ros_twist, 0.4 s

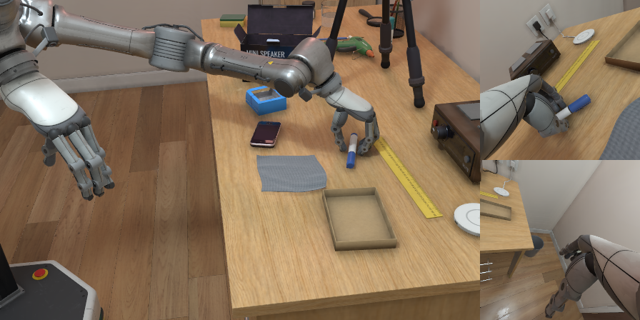R 595 53 247, 0 0 -100, 100 0 0, 104, tips 9 -10 133, 25 112 135, 7 113 135, -11 113 131. L 723 668 16, 0 0 -100, -91 -42 0, 24, tips 15 -30 134, 25 -70 136, 6 -71 135, -11 -71 131. Camera 1196 -265 656, -56 63 -54, 77 63 -6

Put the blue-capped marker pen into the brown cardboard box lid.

right_twist: {linear: {x: 0.000, y: 0.000, z: 0.000}, angular: {x: 0.00, y: 0.00, z: 0.00}}
right_gripper: {position: 0.104}
right_thumb: {thumb_x: 0.000, thumb_y: 0.000, thumb_z: 0.000}
right_index: {index_x: 0.000, index_y: 0.000, index_z: 0.000}
right_middle: {middle_x: 0.000, middle_y: 0.000, middle_z: 0.000}
right_ring: {ring_x: 0.000, ring_y: 0.000, ring_z: 0.000}
left_twist: {linear: {x: 0.000, y: 0.000, z: 0.000}, angular: {x: 0.00, y: 0.00, z: 0.00}}
left_gripper: {position: 0.000}
left_thumb: {thumb_x: 0.003, thumb_y: -0.016, thumb_z: 0.001}
left_index: {index_x: 0.000, index_y: 0.022, index_z: -0.001}
left_middle: {middle_x: 0.000, middle_y: 0.018, middle_z: 0.000}
left_ring: {ring_x: 0.000, ring_y: 0.020, ring_z: 0.000}
